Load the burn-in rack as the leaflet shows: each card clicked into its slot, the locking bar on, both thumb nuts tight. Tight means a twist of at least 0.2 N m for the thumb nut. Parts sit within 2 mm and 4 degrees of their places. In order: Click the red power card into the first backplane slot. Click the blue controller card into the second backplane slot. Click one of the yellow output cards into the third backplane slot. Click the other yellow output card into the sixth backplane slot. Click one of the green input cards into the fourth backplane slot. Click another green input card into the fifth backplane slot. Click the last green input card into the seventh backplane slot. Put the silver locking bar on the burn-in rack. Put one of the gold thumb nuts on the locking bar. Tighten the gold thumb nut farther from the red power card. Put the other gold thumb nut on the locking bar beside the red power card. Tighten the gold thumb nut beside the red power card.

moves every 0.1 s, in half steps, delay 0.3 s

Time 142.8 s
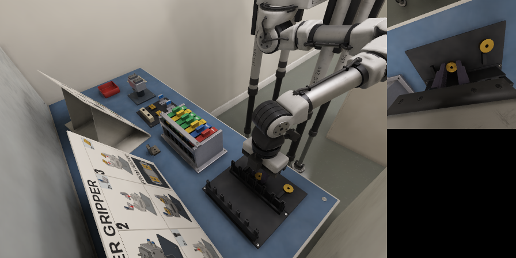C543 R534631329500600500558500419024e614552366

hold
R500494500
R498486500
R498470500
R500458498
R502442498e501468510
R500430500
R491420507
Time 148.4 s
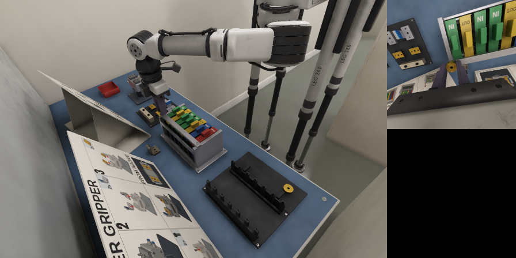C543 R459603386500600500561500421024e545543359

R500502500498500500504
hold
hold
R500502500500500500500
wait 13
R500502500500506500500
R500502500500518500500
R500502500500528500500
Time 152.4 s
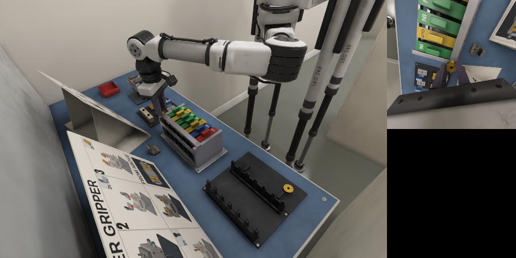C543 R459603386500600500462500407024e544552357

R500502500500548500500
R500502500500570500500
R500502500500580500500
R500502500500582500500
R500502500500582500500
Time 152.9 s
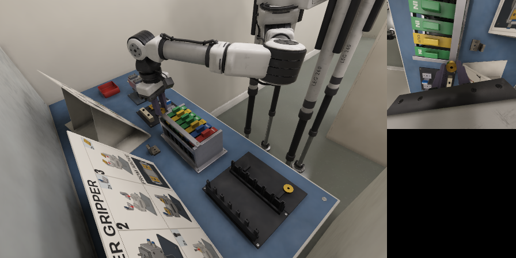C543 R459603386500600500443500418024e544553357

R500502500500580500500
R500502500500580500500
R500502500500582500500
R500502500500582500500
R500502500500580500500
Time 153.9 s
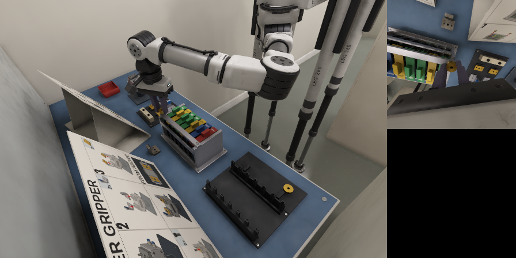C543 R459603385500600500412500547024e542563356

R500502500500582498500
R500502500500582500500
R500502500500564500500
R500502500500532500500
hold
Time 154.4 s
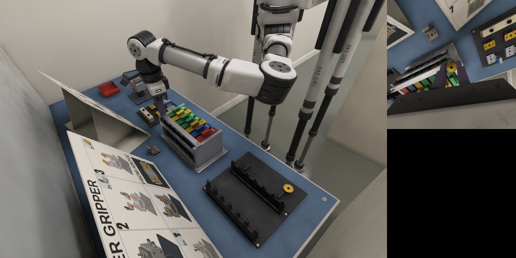C543 R459603385500600500466500594024e541566356

hold
R500500500500500500514
hold
hold
hold
hold
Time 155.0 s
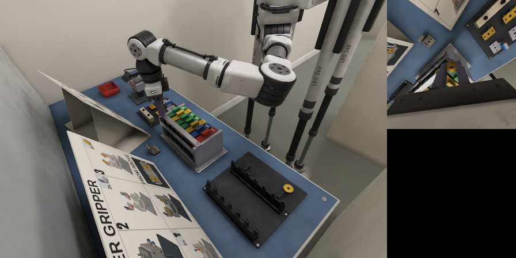C543 R459603385500600499486500599024e541567356

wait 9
R500500500500486500500
R500500500500462500500
R500500500500444500500
R500500500500436500500
R500500500500436500500
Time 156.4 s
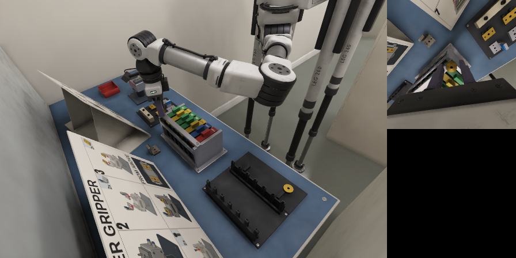C543 R459603385499600499483500599038e541568356

R500500500500436500500
R500500500500436500500
R500500500500436500500
R500500500500436502500
R500500500500436502500
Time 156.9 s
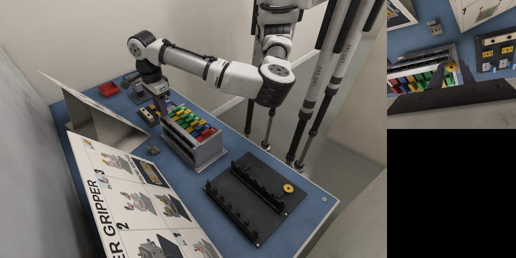C543 R459603385500600499434500575038e541568356

R500500498500436500500
R500502500500436500500
R500502500500436500500
R502500500500436500500
R500500500500436500500
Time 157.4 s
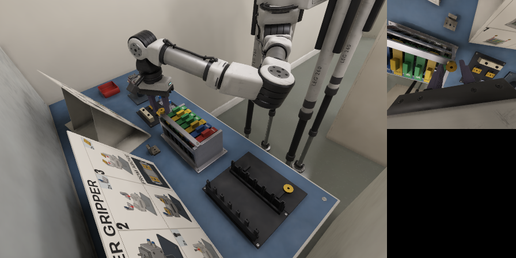C543 R459603385499600499404500526038e541569356

R500500500500436500500
R500500500500436500500
R500500500500436500500
R500500500500436500500
R500500500500436500500
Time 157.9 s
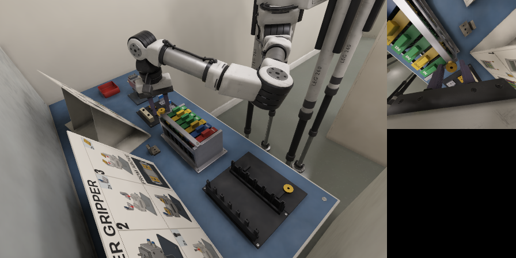C543 R459603385500600499405499469038e540570356

R500500500500438500500
R500500500500438500500
R500500500500436502500
R500500500500436502500
R500500500500436500500
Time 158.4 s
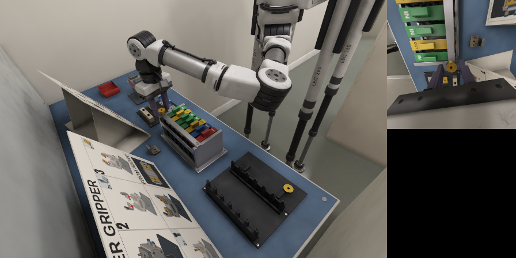C543 R459603386500600499438499422038e540571357

R500500500502436500500
R500500500502436500500
R500500500500450500500
R500500500500474500500
hold
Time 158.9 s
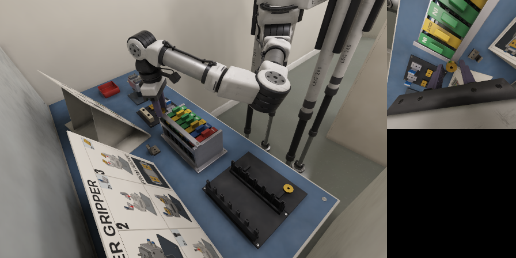C543 R459603386500600499491499400038e539573357

hold
hold
R500500502
hold
hold
hold
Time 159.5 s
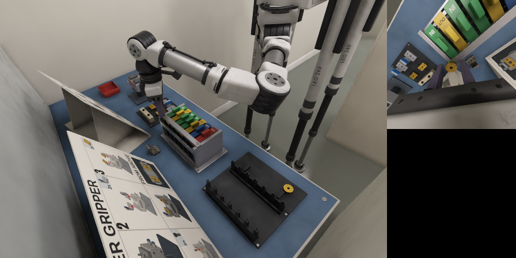C543 R459603385500600500514500401038e539574357

R500500500500500500495
hold
R500500500500500500495
hold
R500500500500500500495
hold
R500500500500500500495
hold
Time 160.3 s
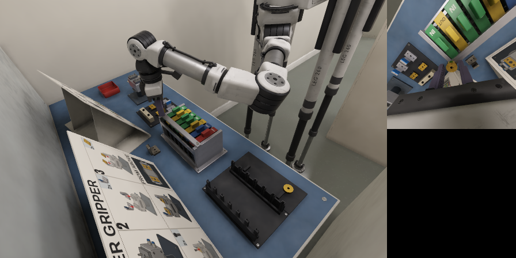C543 R459603386500600500514500401028e539574357

R500500500500500500495
hold
R500500500500500500495
R500500500500500500504
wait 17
R500500500500518500500
R500500500500550500500
R500500500500574500500
R500500500498582500500
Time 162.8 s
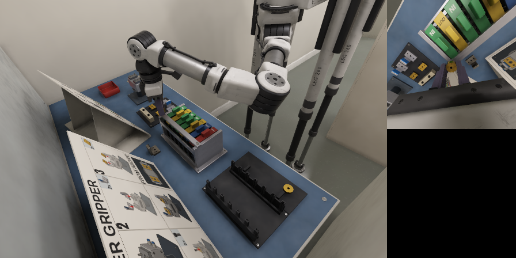C543 R459603386500600500513500401024e539574357

R500500500498582500500
R500500500500582500500
R500500500500582500500
R500500500500584500500
R500500500500584500500
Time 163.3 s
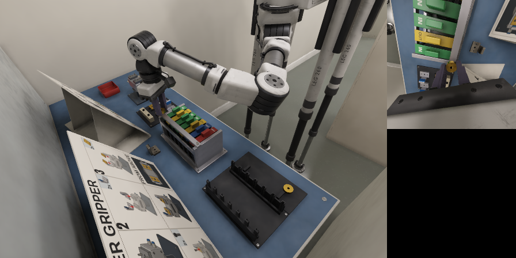C543 R459603386500600499449499414024e539575357

R500500500498582500500
R500500500498582500500
R500500500500582498500
R500500500500582498500
R500500500500582500500
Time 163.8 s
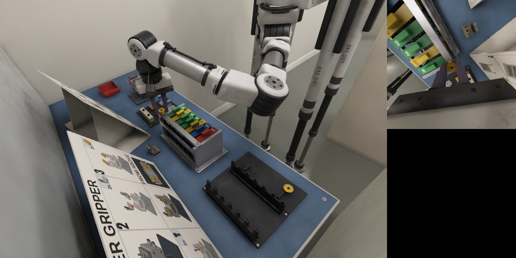C543 R459603385500600499406499465024e539576357

R500500500500584500500
R500500500500584500500
R500500500500582500500
R500500500500582500500
R500500500500582500500
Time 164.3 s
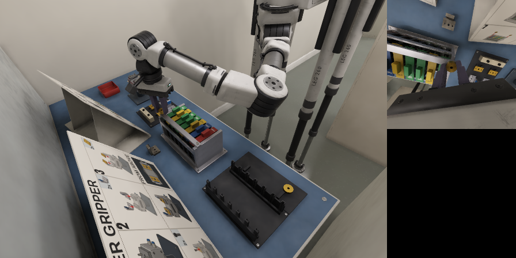C543 R459604385500600499411500545024e539576357

R500500500500582500500
R500500500498582500500
R500500500498564500500
R500500500500534500500
hold
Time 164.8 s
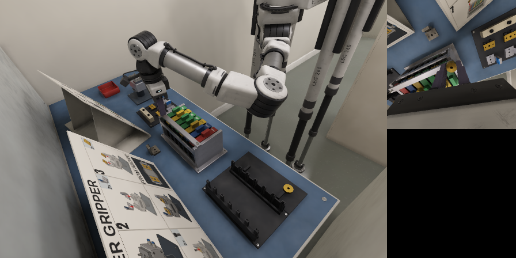C543 R459604385499600500465500594024e539577357

hold
hold
R500500500500500500515
R500500500500500500514
hold
hold
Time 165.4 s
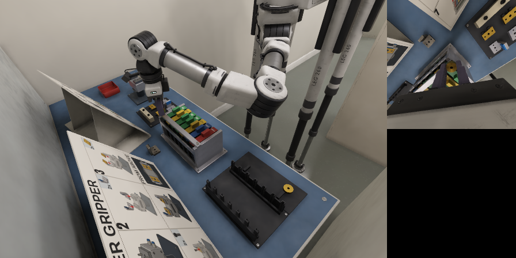C543 R459604385499600500487500599024e539577357

hold
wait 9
R500500500500486500500
R500500500500462500500
R500500500500444500500
R500500500500436500500
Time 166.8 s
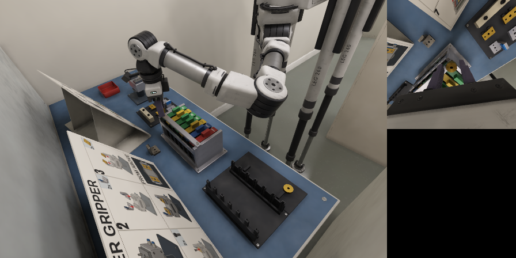C543 R459604385499600500487500599038e539577357

R500500500500436500500
R500500500500436500500
R500500500500436500500
R500500500500436500500
R500500500500436502500
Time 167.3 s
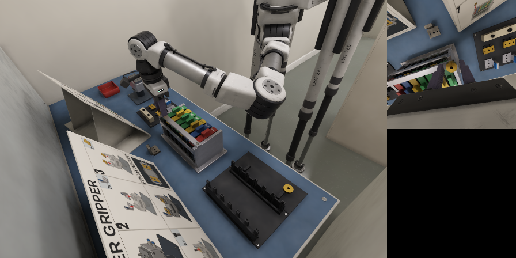C543 R459604385499600499443500582038e538579358

R500500500500436502500
R500500500500436500500
R500500500500436500500
R500500500500436500500
R500500500500436500500
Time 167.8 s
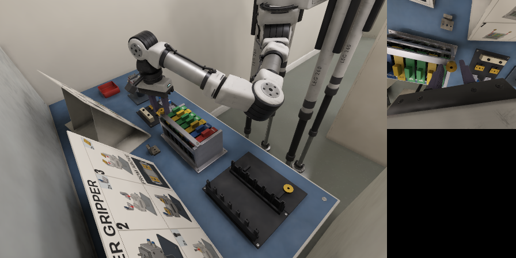C543 R459604385499600499407499538038e537581358

R500500500500436500500
R500500500500436500500
R500500500500436500500
R500500500500438500500
R500500500500438500500
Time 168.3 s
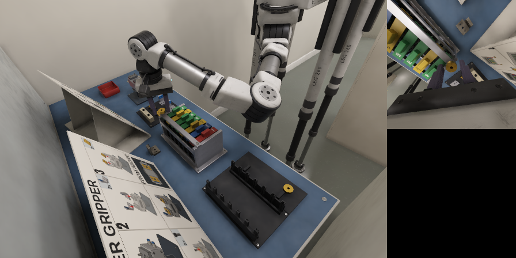C543 R459603385499600499401499486038e536583359

R500500498500436500500
R500500498500436500500
R502500500500436500500
R502500502500436500500
R500500500500436500500
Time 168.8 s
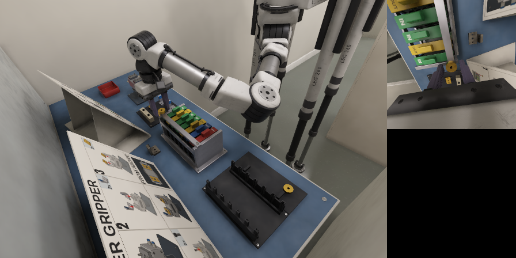C543 R459603385500600499429499430038e536583359

R500500500500436500500
R500500500500436500500
R500500502500436502500
R500500500500450502500
R500500500500476500500
